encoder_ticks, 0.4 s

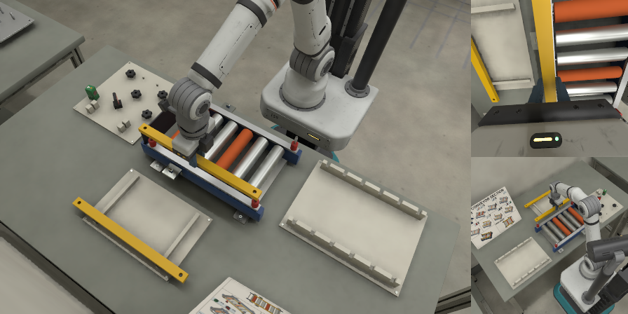R joints 8 19 102 0 59 81, 559 -71 973, 1 -1 -100, -100 -2 -1, 23. Torso joints 416. Base. Camera 910 269 1722, -46 -29 -84, -56 83 2
2138,2263,3207,2042,2716,2970,23,416,0,0,2048

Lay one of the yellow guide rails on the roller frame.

2136,2256,3228,2043,2706,2972,13,416,0,0,2048
